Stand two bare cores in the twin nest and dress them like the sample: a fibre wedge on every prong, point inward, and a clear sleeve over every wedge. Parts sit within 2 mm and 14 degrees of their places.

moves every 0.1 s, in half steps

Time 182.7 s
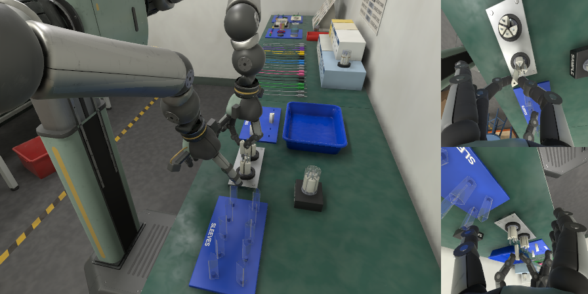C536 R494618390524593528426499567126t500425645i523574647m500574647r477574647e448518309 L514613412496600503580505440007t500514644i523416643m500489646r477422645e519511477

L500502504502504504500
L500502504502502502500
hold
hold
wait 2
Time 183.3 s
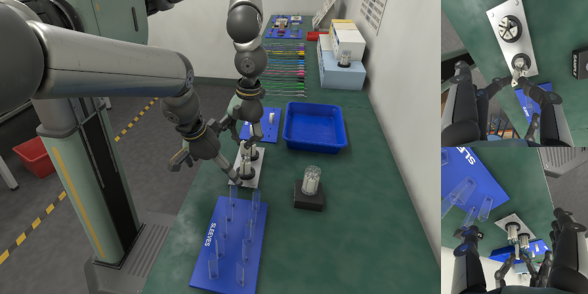C536 R494618390524593528426499567126t500425645i523574647m500574647r477574647e448518309 L514613412495600504579507439007t500514644i523416643m500489646r477422645e518511476

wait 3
L498500502500502502500
L498504502
L498506502500502502500
L498504502
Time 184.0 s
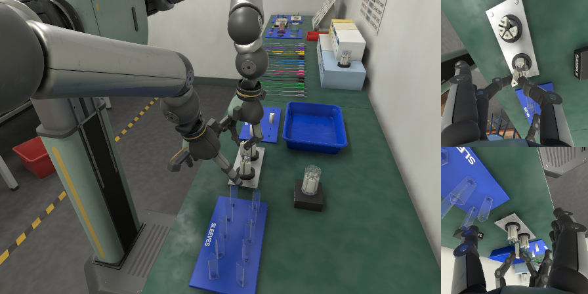C536 R494618390524593528426499567126t500425645i523574647m500574647r477574647e448518309 L514614412494600505578508438007t500514644i523416643m500489646r477422645e519512476

L498504502
L500504504
hold
hold
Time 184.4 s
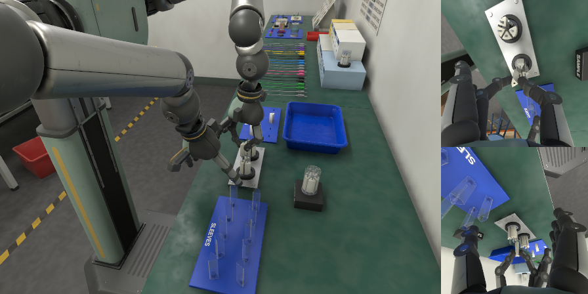C536 R494618390524593528426499567126t500425645i523574647m500574647r477574647e448518309 L514615412493600505578508438007t500514644i523416643m500489646r477422645e519512476

L498498502
hold
hold
L498504502
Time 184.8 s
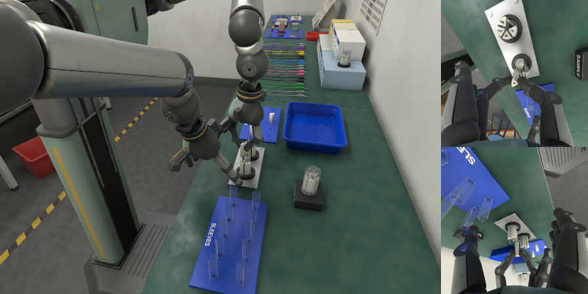C536 R494618390524593528426499567126t500425645i523574647m500574647r477574647e448518309 L514615412493600505578508438007t500514644i523416643m500489646r477422645e519512476

L498508502
L498510500
L500508500
L498508502
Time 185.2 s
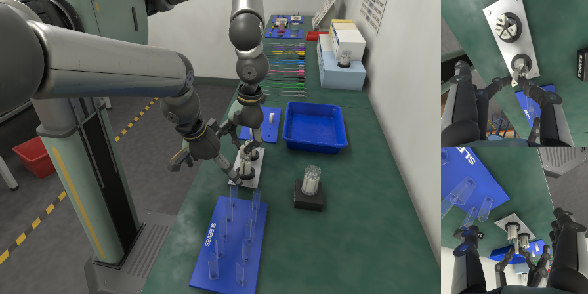C536 R494618390524593528426499567126t500425645i523574647m500574647r477574647e448518309 L515617412493600505578508438007t500514644i523416643m500489646r477422645e519514475

L496508504
L496506504
L498504504
L498502502
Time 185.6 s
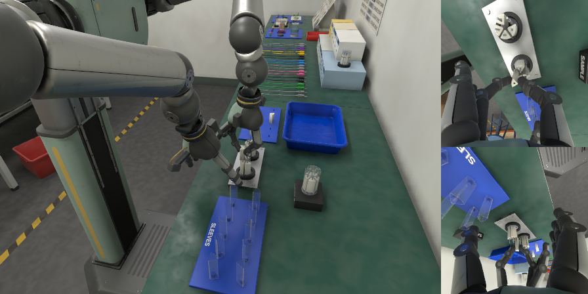C536 R494618390524593528426499567126t500425645i523574647m500574647r477574647e448518309 L514619412493600505578508438007t500514644i523416643m500489646r477422645e519515475

L498500502
hold
hold
hold
Lt500497499i500498499m500504499
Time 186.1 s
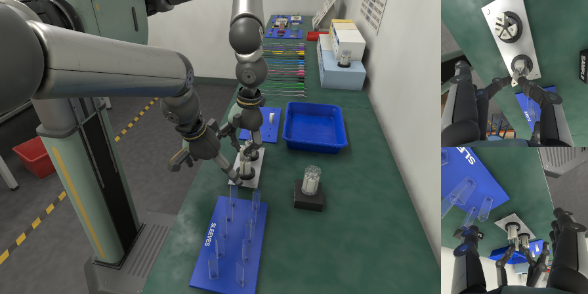C536 R494618390524593528426499567126t500425645i523574647m500574647r477574647e448518309 L514619412493600505578508438007t500514644i523416643m500489646r477422645e519515475

Lt500501500i500499500m500501500
Lm500499500
Lt500501500
Lt500501500i500501500m500499500
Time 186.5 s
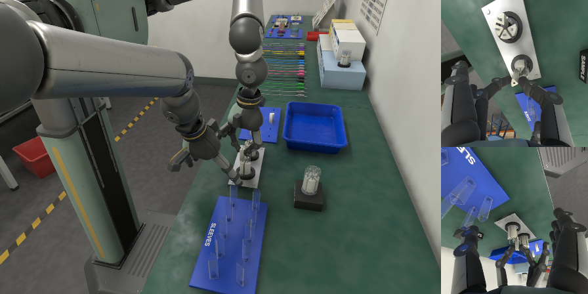C536 R494618390524593528426499567126t500425645i523574647m500574647r477574647e448518309 L514619412493600505578508438010t500515644i523416643m500488646r477422645e519515475

Lt500502500i500499500m500498500r500498499
Lt500503500i500498499m500496500r500495498
Lm500497500r500494497
Lt500501500i500490493m500497500r500487493
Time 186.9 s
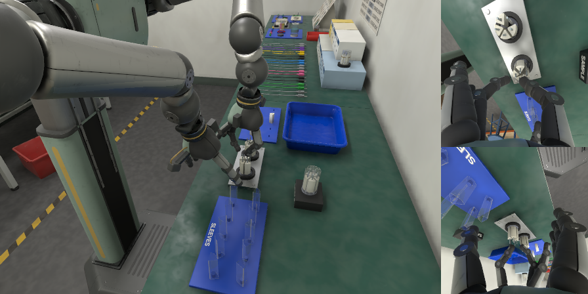C536 R494618390524593528426499567126t500425645i523574647m500574647r477574647e448518309 L514619412493600505578508438015t500518644i523414642m500485646r477418643e519515475

Li500489492r500485491
Lt500501500i500492494r500485490
Lr500489492
Li500491492r500493494
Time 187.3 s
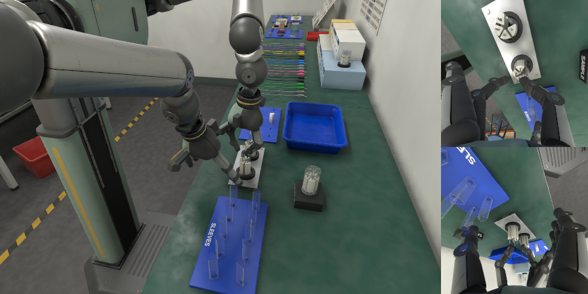C536 R494618390524593528426499567126t500425645i523574647m500574647r477574647e448518309 L514619412493600505578508438017t500519644i523407637m500483646r477402633e519515475

hold
Li500491492r500498498
L498496502i500494495
L496490504i500494495r500499499
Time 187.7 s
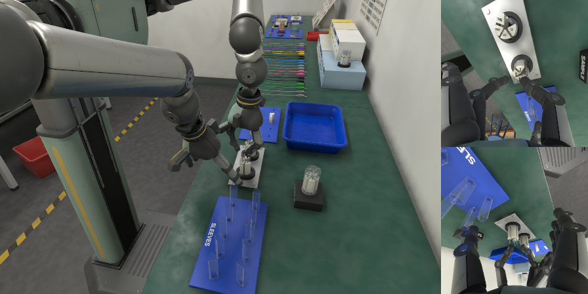C536 R494618390524593528426499567126t500425645i523574647m500574647r477574647e448518309 L514619412493600505578508438018t500519644i523402633m500483646r477398630e519515475

L494484504
L496478504e496482498
L498480502
hold
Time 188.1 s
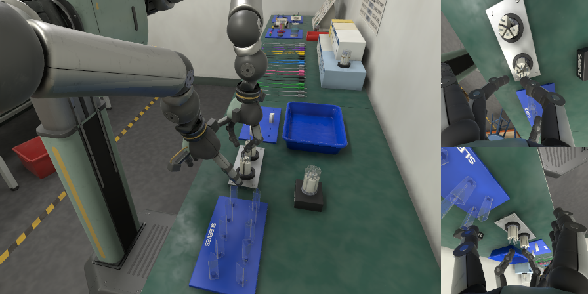C536 R494617390524593528426499567126t500425645i523574647m500574647r477574647e448518309 L514615412493600505578508438018t500519644i523398629m500483646r477398629e519512475

hold
hold
hold
hold
L505498516500502500500t500504500m500495500
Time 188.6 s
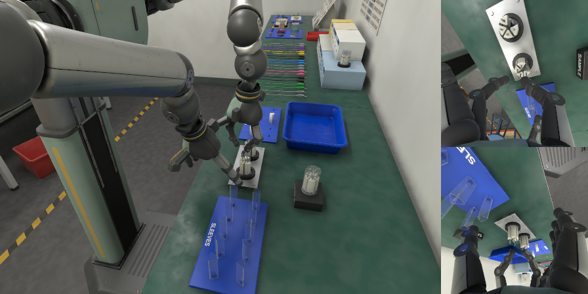C536 R494618390524593528426499567126t500425645i523574647m500574647r477574647e448518309 L514615413493600505578508438018t500519644i523397629m500483646r477398629e519512475

L511498532500506500500
L522498553500512500500
L533498573500520498500
L537500585498528498500
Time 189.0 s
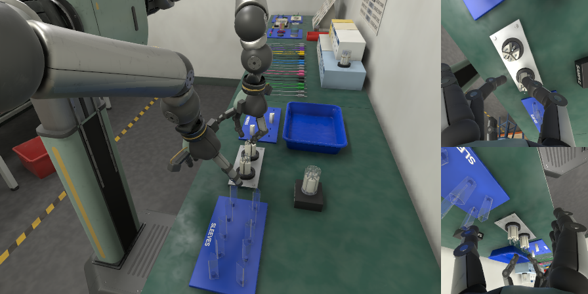C536 R494618390524593528426499567126t500425645i523574647m500574647r477574647e448518309 L520615425495600505570508429026t500523644i523397629m500479646r477398629e520510484

L539500591498530500500
L539500591500532500500
L539500589500532498500e496482566
L539500587500532498500
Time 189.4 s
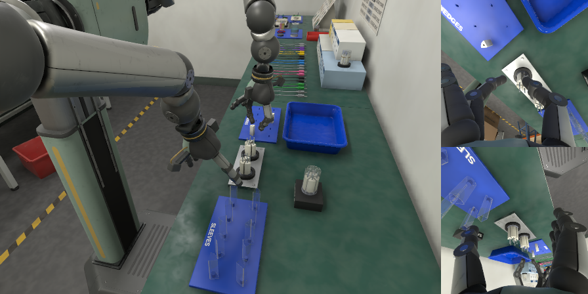C536 R494618390524593528426499567126t500425645i523574647m500574647r477574647e448518308 L529615444496600505551507414026t500523644i523397629m500478646r477398629e520506501

L539500589500532500500
L539498591498532500500e491502576
L539498591498532498500e489512580
L539498591500532498500
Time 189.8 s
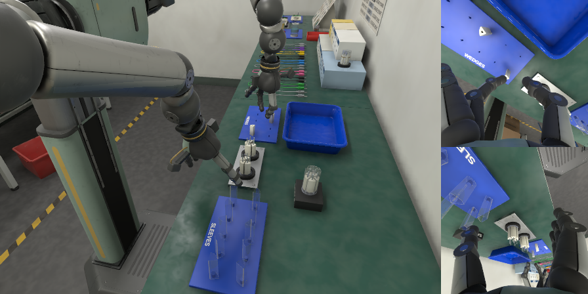C536 R494618390524593528426499567126t500425645i523574647m500574647r477574647e448518308 L538615464498600505529505404026t500523644i523397629m500478646r477398629e518506518

L539498587500530500500e487520571
L535506579500528500500
L529518571500524498500
L522528551500516498500e495528532
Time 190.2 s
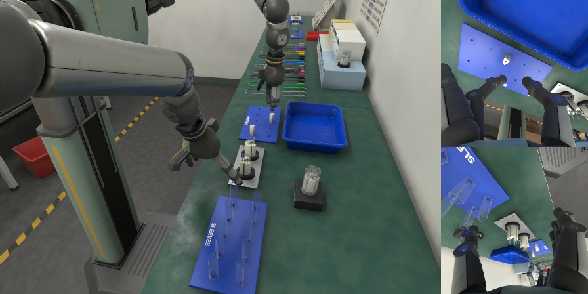C536 R494617390524593528426499567126t500425645i523574647m500574647r477574647e448518308 L545618480500600505510505401027t500523644i523397629m500478646r477398629e515510532

L517536537500510498500e501540524
L511532526500508500500
L507520518
L500508508500502498500
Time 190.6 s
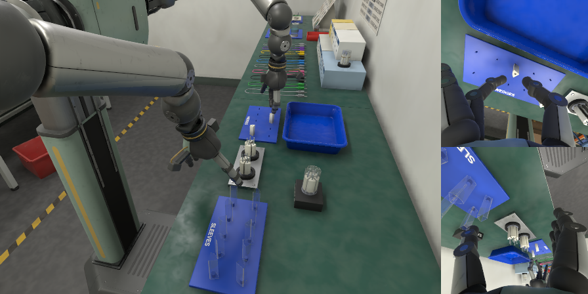C536 R494618390524593528426499567126t500425645i523574647m500574647r477574647e448518309 L548624485499600505505505400027t500523644i523397629m500478646r477398629e514515536

hold
hold
hold
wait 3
L498498498
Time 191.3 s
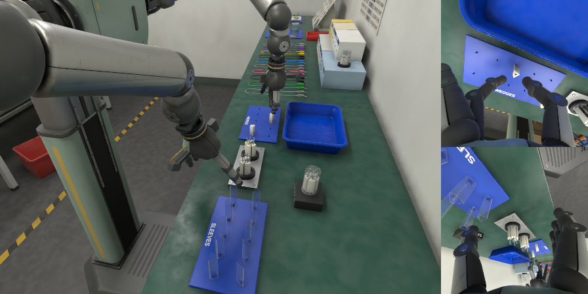C536 R494618390524593528426499567126t500425645i523574647m500574647r477574647e448518309 L548624485500600505505505400027t500523644i523397629m500478646r477398629e514515536

hold
hold
hold
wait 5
L498510500500500502500
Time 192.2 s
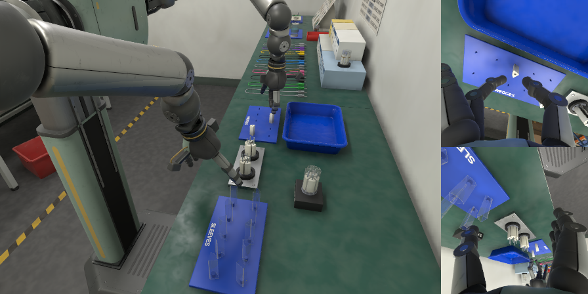C536 R494617390524593528426499567126t500425645i523574647m500574647r477574647e448518309 L548624484500600505505505400027t500523644i523397629m500478646r477398629e514515536

L496522502
L498524502e506522496
L500520502
L498518502e504526500
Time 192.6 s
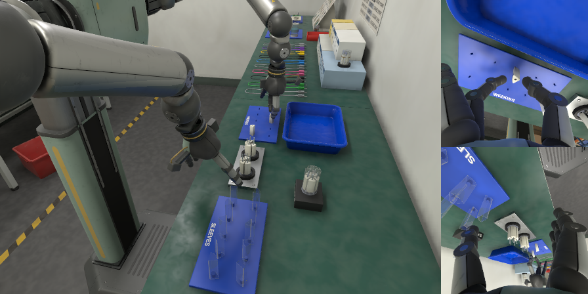C536 R494618390524593528426499567126t500425645i523574647m500574647r477574647e448518309 L548630485499600505505505400027t500523644i523397629m500478646r477398629e515519535

L498514500
L496510502
L498502500
hold
hold
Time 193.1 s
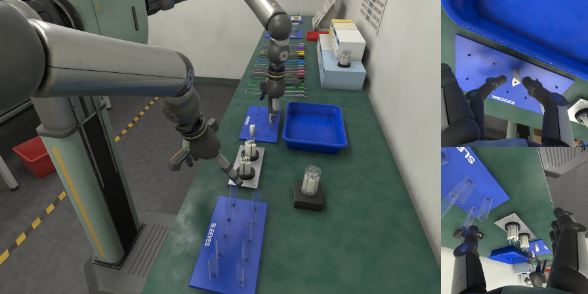C536 R494618390524593528426499567126t500425645i523574647m500574647r477574647e448518309 L548632485499600505505505400026t500523644i523397629m500478646r477398629e516522536

Lt500499500m500501500
Lt500496500m500505500
Lt500492500m500508500
Lt500498500m500501500
Lt500497499i500501501m500506498r500502502
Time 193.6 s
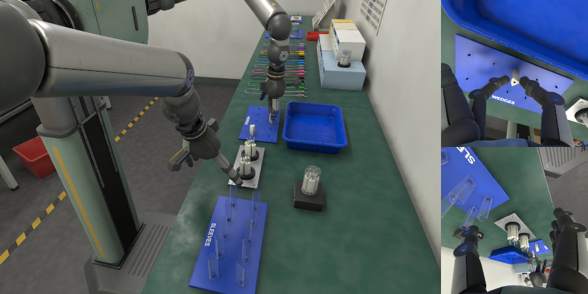C536 R494618390524593528426499567126t500425645i523574647m500574647r477574647e448518309 L548632485499600505505505400017t500518644i523397629m500483646r477398629e516522536

Lt500500501i500500499m500501500r500499500
Lt500496501m500504501
Li500499499
Lt500495500m500503500
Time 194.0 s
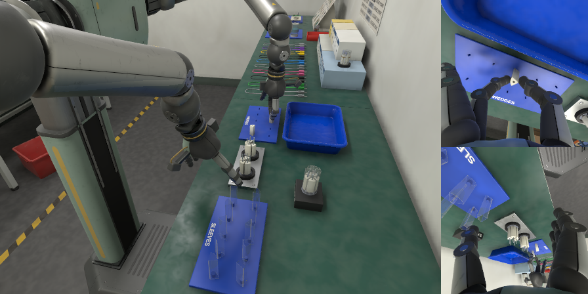C536 R494618390524593528426499567126t500425645i523574647m500574647r477574647e448518309 L548632485499600505505505400012t500516645i523400632m500486647r477398630e516522536

Lt500496499i500498498m500505498r500500499
Lt500495497i500501501m500509496r500503502
Lt500496498i500504503m500507497r500505504
Lt500495498i500504503m500508497r500504503
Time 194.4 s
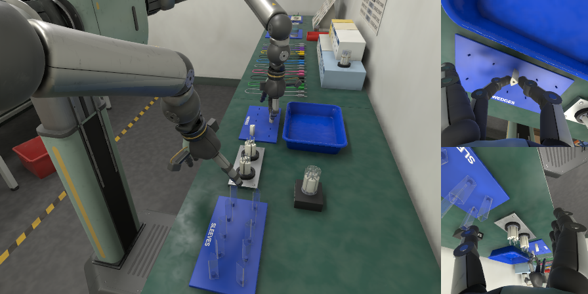C536 R494618390524593528426499567126t500425645i523574647m500574647r477574647e448518309 L548632485499600505505505400009t500514644i523403634m500488646r477405636e516522536

Li500504503m500507498r500502501
Li500506504
Li500506504m500507498r500499499
Li500506504
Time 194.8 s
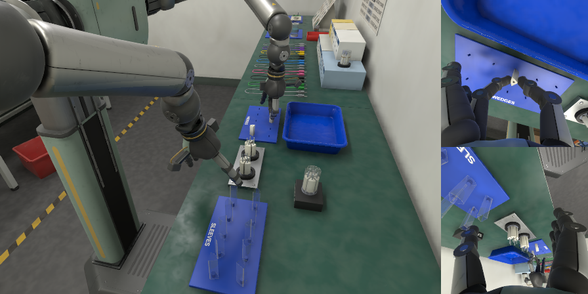C536 R494618390524593528426499567126t500425645i523574647m500574647r477574647e448518309 L548632485499600505505505400008t500514644i523409638m500488646r477411640e516522536

Li500506504r500497498
Li500505503m500507497r500497498
Lt500495498i500504502
L498492500i500503502m500508497r500499499
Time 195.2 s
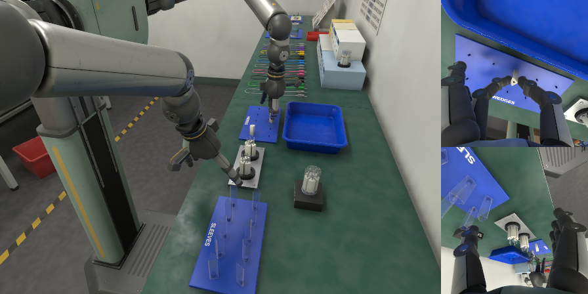C536 R494618390524593528426499567126t500425645i523574647m500574647r477574647e448518309 L548631485499600505505505400007t500514644i523415642m500489646r477410639e516522536

L498486500i500503502
L498480500i500504502
L500474500t500494498i500502501r500498499
L500466500i500501500r500498498
